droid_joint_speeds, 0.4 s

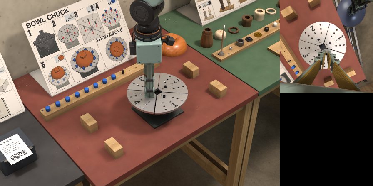R joints -35 36 118 0 26 -29, 570 382 120, 0 0 -100, -90 43 0, 8. Torso joints 155. Camera -531 977 1192, 67 -34 -65, -47 -88 -3

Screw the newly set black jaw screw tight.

[0.00, 0.00, 0.00, -0.01, 0.00, 1.54, 0.95, 0.000]
